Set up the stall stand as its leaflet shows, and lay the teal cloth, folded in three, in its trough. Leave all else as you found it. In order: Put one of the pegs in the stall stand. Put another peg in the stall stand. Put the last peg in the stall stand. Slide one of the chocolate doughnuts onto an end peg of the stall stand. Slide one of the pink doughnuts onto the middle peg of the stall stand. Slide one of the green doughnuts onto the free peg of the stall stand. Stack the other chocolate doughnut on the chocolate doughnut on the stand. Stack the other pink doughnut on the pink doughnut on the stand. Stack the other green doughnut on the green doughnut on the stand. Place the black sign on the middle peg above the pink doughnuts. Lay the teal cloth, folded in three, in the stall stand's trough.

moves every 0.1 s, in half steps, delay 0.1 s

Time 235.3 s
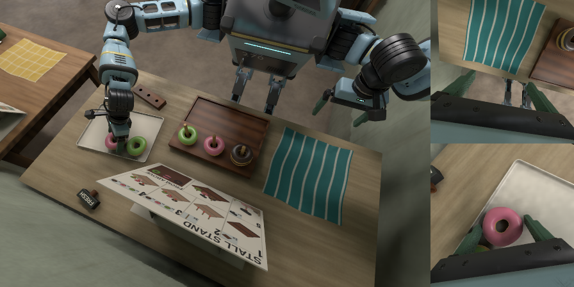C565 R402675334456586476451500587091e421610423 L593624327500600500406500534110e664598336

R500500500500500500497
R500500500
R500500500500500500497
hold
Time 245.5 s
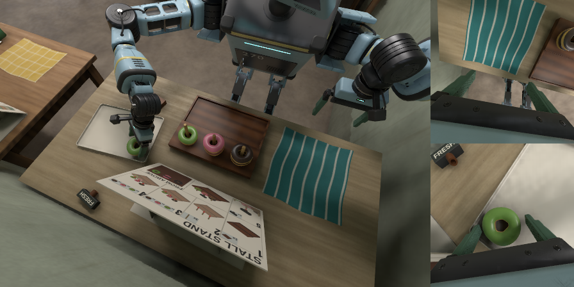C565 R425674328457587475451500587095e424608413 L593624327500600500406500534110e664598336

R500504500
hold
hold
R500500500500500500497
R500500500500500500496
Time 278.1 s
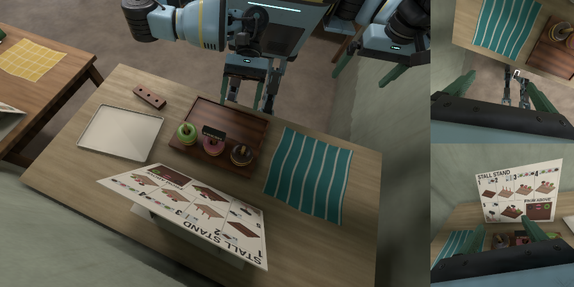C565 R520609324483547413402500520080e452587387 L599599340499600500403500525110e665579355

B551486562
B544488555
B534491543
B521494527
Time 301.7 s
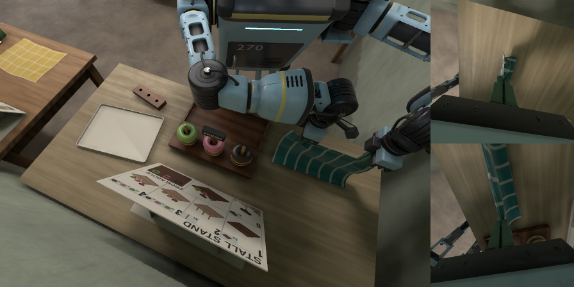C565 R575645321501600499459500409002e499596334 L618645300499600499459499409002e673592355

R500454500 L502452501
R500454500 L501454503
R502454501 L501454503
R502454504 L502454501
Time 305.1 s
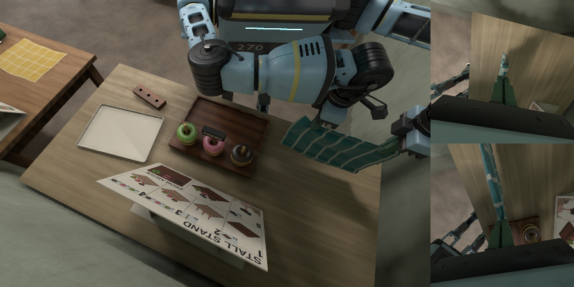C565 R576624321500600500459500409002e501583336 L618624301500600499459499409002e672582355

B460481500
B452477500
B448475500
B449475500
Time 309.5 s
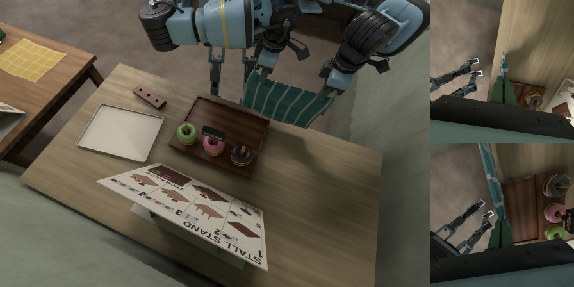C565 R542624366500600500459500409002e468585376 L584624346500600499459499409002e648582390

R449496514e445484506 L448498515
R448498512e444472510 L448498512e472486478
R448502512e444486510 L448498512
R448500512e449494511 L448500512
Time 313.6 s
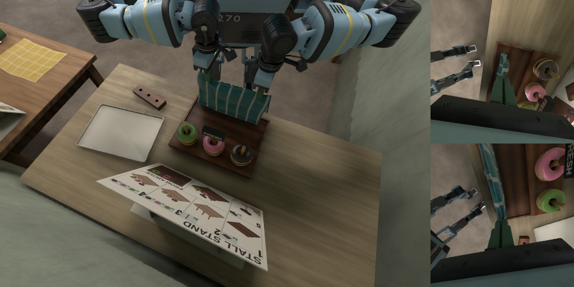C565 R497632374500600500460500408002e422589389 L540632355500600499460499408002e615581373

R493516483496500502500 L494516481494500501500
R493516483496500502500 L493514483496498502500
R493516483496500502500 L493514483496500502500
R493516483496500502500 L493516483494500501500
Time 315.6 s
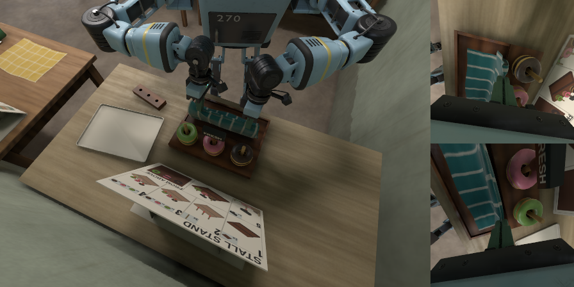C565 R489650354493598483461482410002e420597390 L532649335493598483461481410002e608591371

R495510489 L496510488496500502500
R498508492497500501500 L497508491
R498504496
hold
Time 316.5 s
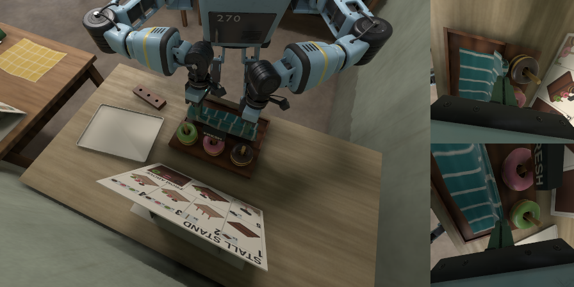C565 R488652352492598481461479410002e420598390 L531652332491598480461478410002e607592371

R504502508493500503500 L503502509493500503500
R504504512493500503500e500494500 L504504512493500503500
R504504512492500504500 L505504513492500504500
R505502513489500505500 L508504513489498505500
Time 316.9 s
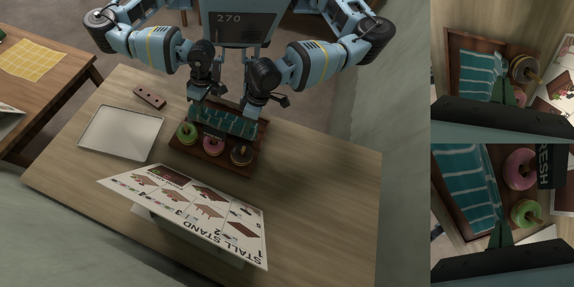C565 R489653353491597477461475411002e420597390 L531652334490597476461474412002e610592371

R507504515489500505500 L508506513491500503500
R507504515489500505500 L508506513491500503500
R507508515491500503500 L506508512489500505500
R507510515491500503500 L505510511489500505500
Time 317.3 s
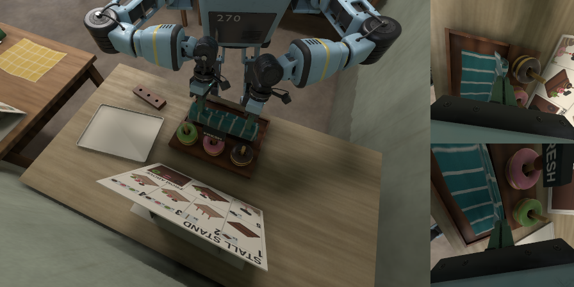C565 R490654356487594469462466414002e421598389 L533653337487594469463466414002e615593372

R505510513491500506500 L506510512491500503500
R505512513491500506500 L505512513491500503500e517500504
R505514513489500505500 L505512513489500505500
R504512512489500505500 L505512513489500505500
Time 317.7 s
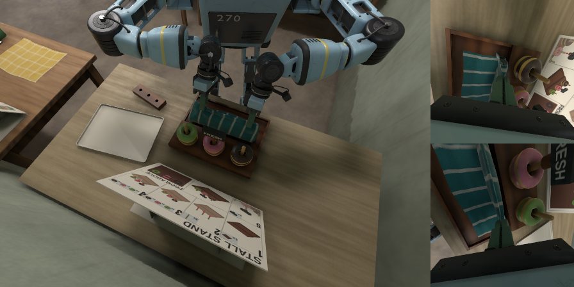C565 R491656359484591462464459416002e423599388 L534656340484591462464458417002e618594373

R504510512491500503500 L505512513491500503500
R505510511492500504500 L506510512492500504500
R503508509493500503500 L504508508493500503500
R503506507496500502500 L503506507496500502500
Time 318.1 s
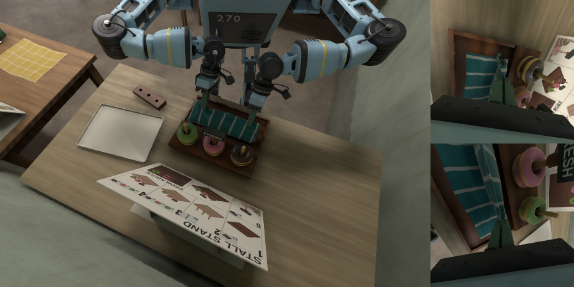C565 R492659362481588456465452420002e426601387 L535658343481587455465451420002e621596374

R501504506
hold
hold
hold
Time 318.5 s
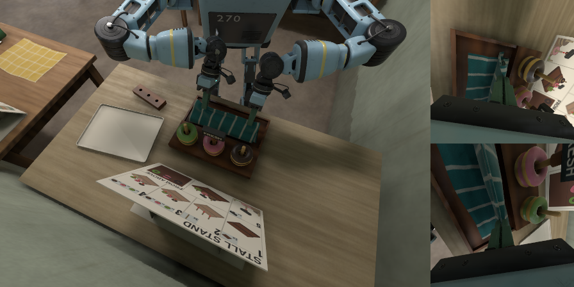C565 R493659363481587454465450420002e426602386 L536659344480586454466450421002e622597375

hold
R501500503497500501500 L502502501497500501500
R502502504496500502500 L504504505494500501500
R504506508495500504500 L504504508494500501500
R505508511493500503500 L505504511493500503500
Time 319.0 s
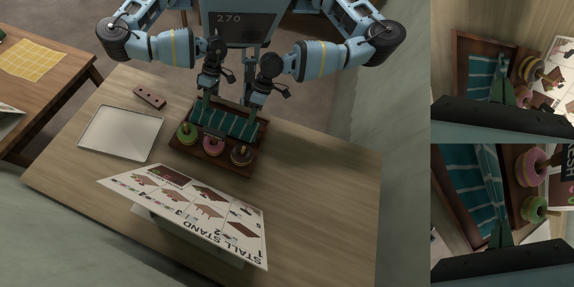C565 R493660364480585452466448422002e428603386 L536659345479585451466447422002e623598375

R504508512492500502500 L505508513492500504500
R505506513491500503500 L507508515492500504500
R505506513492500504500 L507506515493500503500
R505506511495500504500e517500493 L506506512493498503500
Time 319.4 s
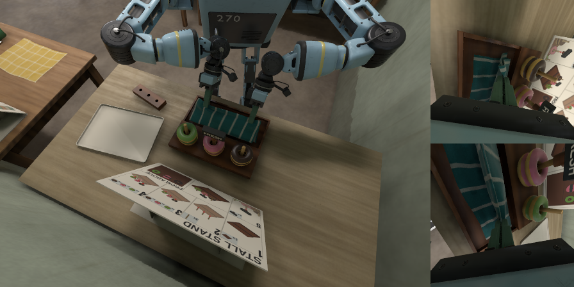C565 R494661366478582447467443425002e430604385 L537661347477582447467442425002e625600376

R503506509495500504500e516492491 L504506508493500503500
R502504508496500502500e513490492 L503504507
Re505494496 L502502504497500501500
L500500500
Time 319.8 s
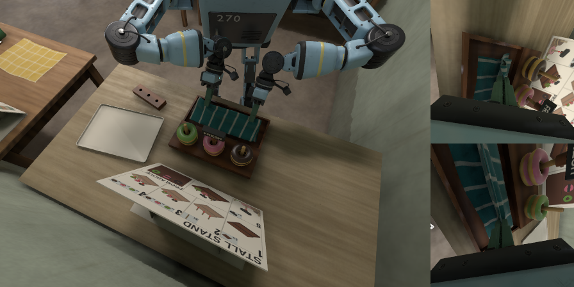C565 R495663368477580444468440427002e433604383 L538662349476580444468439427002e627602377

hold
hold
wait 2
R500502500499500502500e507494497 L501502503
R502504501496500502500e512488494 L501506503497500501500
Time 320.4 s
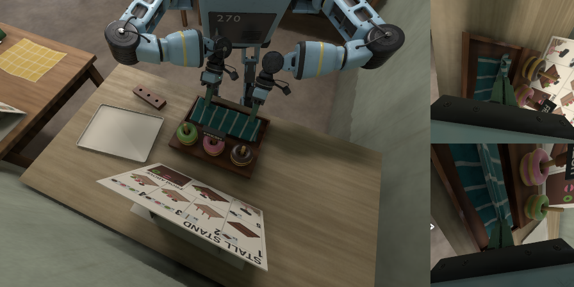C565 R495663368477580445468440427002e434603383 L538662349476579444468439427002e627602377

R502506504496500502500e516488491 L502508504496500502500
R502510504494500501500e517492493 L503510507493500503500
R502512504493500503500 L503510507493500503500
R502512504492500504500 L504512505493500503500
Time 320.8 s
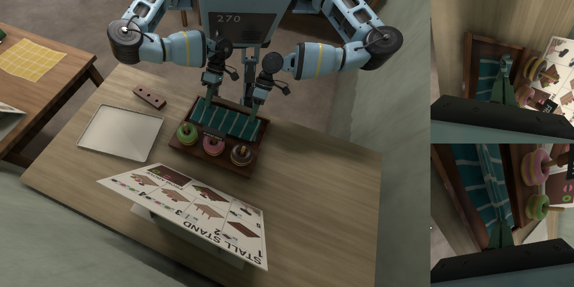C565 R495664369476578442469437429002e436601382 L538664350475577442469436429002e627604377

R502514504493500503500 L503514507493500503500
R502514504493500503500 L503512507492500504500
R502514504493500503500 L501514506493500503500
R503514507496500502500 L502516504494500501500
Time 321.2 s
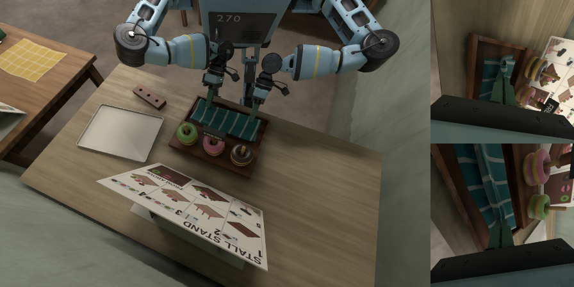C565 R496667370474574438471433432002e440604381 L539666351473573438471432433002e628608378

R502512504496500502500 L502514504496500502500
R501512503496500502500 L502512504496500502500
R501510503496500502500 L502510501
R501508503 L502506501497500501500
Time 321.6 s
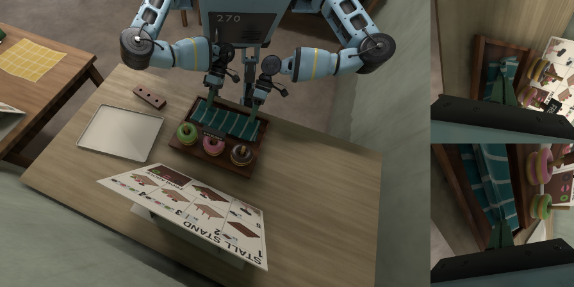C565 R496670371473571435472430435002e442607380 L540670352472571435472429435002e629611379

Le498498499
L500502500
hold
L500500500
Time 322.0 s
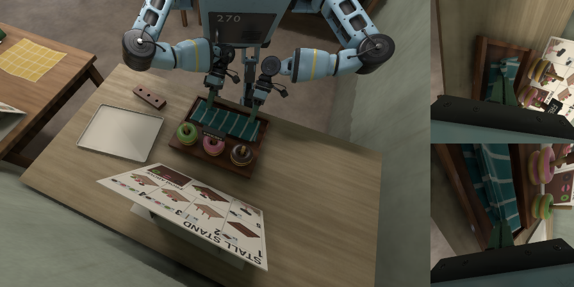C565 R496671371472571435472429435002e443608380 L540670352472570434472429436002e629611379

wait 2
R501500503
R502500504 L501500503
R503500507e509494497
R503500507e513488495 L502500501
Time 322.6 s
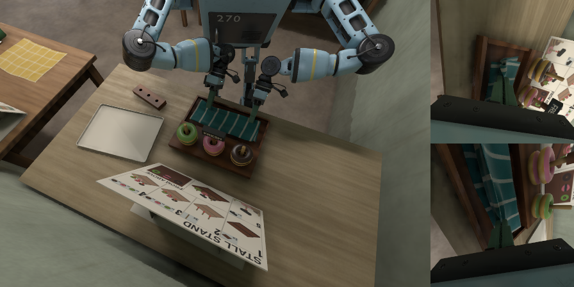C565 R497671371473571435472429435002e443608380 L540670353472570434472429436002e629611379

Re509490497 L502500501
hold
hold
L500500500
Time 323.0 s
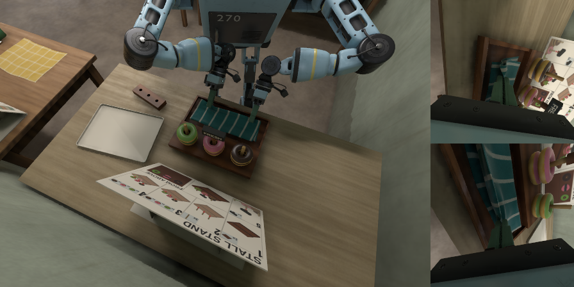C565 R497671372472571435472429435002e445606379 L540670353472570434472429436002e629611379

R500500500500500500520 L500500500500500500520
L500498500
hold
L500498500
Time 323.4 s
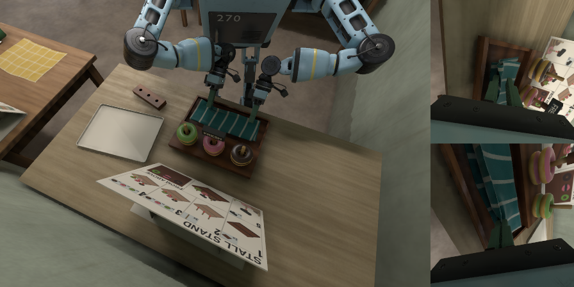C565 R497671372472571435472429435002e445606379 L540670353472570434472429436022e629611379

hold
hold
R499498502
R501496503 L502498501
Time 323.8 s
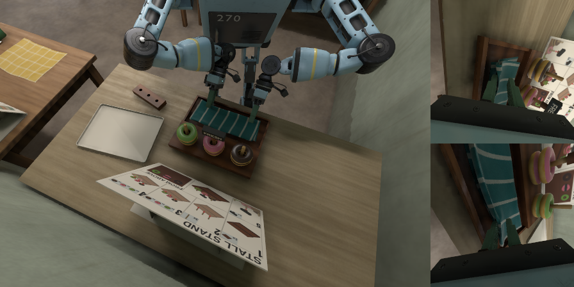C565 R497671372472571435472429435022e445606379 L540670353472570434472429436022e629611379

R504494505e511488495 L502496504
R505494511e518480491 L503492509
R505492513e520482492 L505490513
R506490516e519484494 L507490515
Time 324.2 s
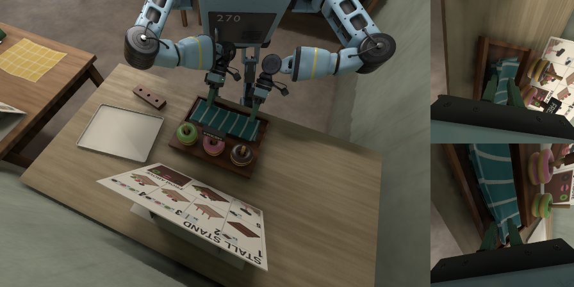C565 R497670374473571435472429435022e447604378 L540669354472570434472429436022e629611379

R506486516e521482495 L507488515
R506486516e519482494 L507488515
R507484515e519480494 L506486516503500499500
R506482512503500499500e511476495 L505482513
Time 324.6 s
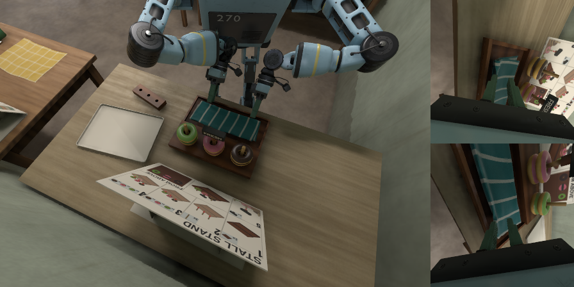C565 R499667377473571435472429435022e451600377 L542666357472570434472429436022e631610380

R505480511505500496500e506472499 L503480509504500498500
R504480508507500497500e501468498 L503482507507500497500
R502478504507500497500e497464501 L501480506507500497500
R502478504507500497500e496464502 L504480505508500496500
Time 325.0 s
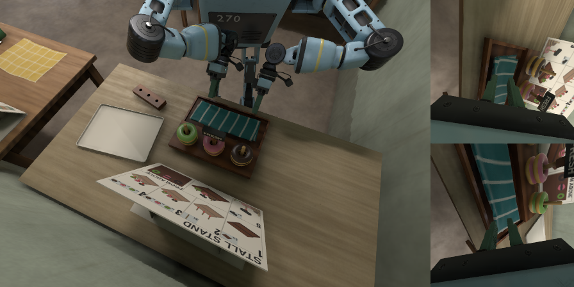C565 R500662380474574438471432432022e452592376 L543662360473573437471432433022e632606380

R501478506508500496500e492464504 L504478505508500496500
R501480506508500496500e492462504 L502478504507500497500
R501480506507500497500e497466505 L502478504507500497500
R502480504507500497500e489474505 L502480504507500497500
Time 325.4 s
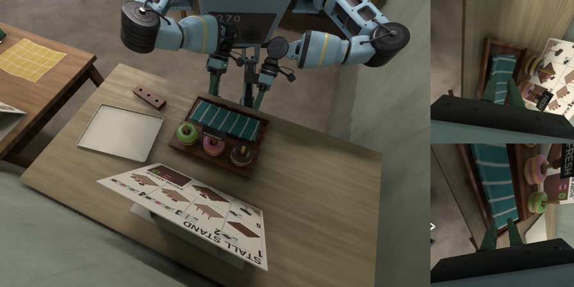C565 R500658381476577441469436429022e451586377 L543658361474577441469436430022e632602379

R501482503507500497500 L502482504507500497500
R502486501506500499500 L501486503507500497500
R502490501 L502490501
R500494500503502499500
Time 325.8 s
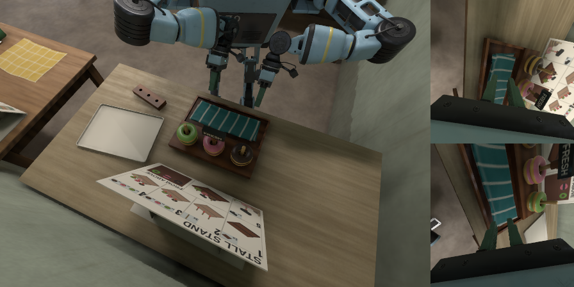C565 R501654381477580445468440426022e449581378 L544654362476580445468440427022e632598379

L500498500
hold
hold
R500494500501500498506 L502492501503500499506
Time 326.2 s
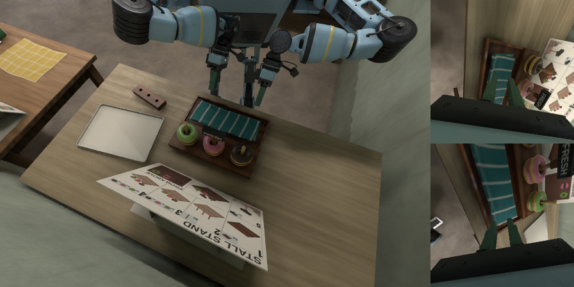C565 R501653381477581446468441426022e449581378 L544653362476580445468440426022e632598379

R499484502504498498519 L503482502505500496519
R497474505507498497500 L504472501508500496500
R495466507509500497522 L504466501509500497517
R494460508511502495500 L506460502511500495500
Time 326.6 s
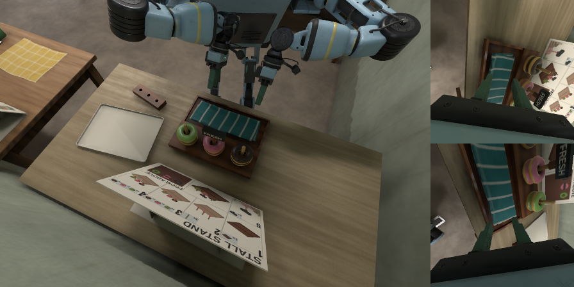C565 R500649382479583449467445423048e444577380 L545648362478583449467444424048e632593379

R492456509512500494519 L508456503512500494519
R490454510513500495500 L509454504513500495500e501458506
R492456512513500495518 L510456502513498495518
R493454510512500496500 L510454500511500495500
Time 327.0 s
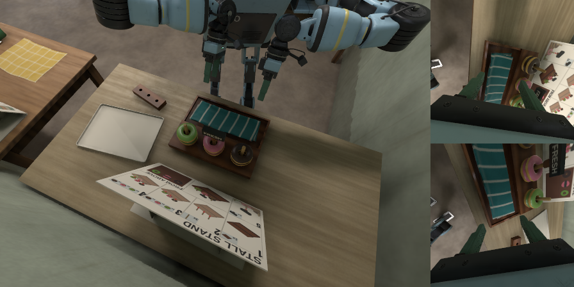C565 R499640384482588456465452419074e437573384 L546640363481588456465452420074e633587380

R494454508512500496515 L509456501511500495515
R497456505511500495500e471476521 L507458500511500495500
R497462505511500495507e476480520 L506462502511500495507
R495470504508500496500e481488516 L504470501509500497500
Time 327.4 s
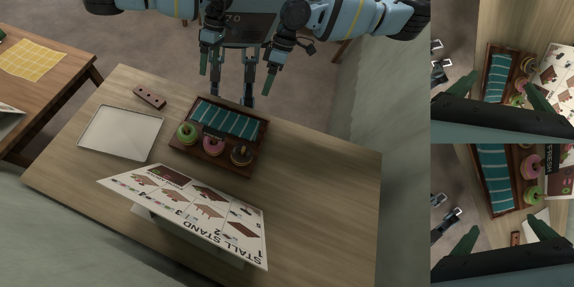C565 R497630386485592464464461415103e431568388 L548630363484592463464460416103e634580381

R496480502e488490511 L504480501507500497500
R497490501503500499500 L503490499
R500498500
hold
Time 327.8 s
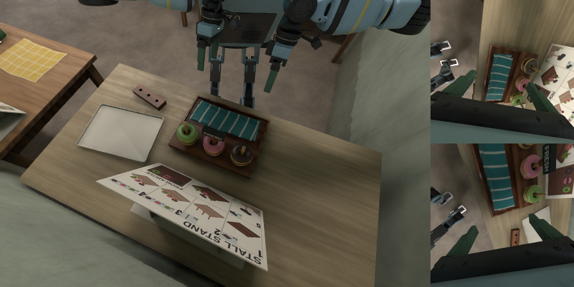C565 R497626386487594468463465414110e428566391 L549625363486594468463465414110e633578381

hold
hold
hold
hold
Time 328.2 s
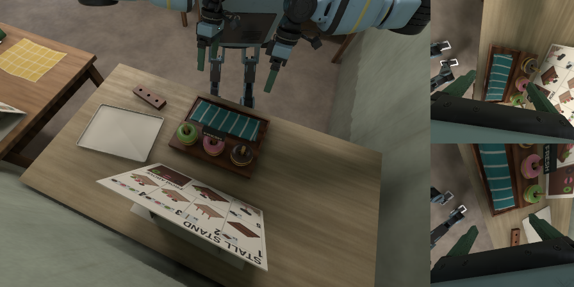C565 R497626386487594468463466414110e428566391 L549625363486594468463465414110e633578381

hold
hold
hold
hold
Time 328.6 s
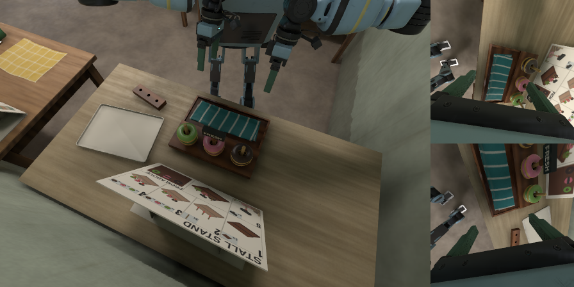C565 R497626386487594468463466414110e428566391 L549625363486594468463465414110e633578381

done
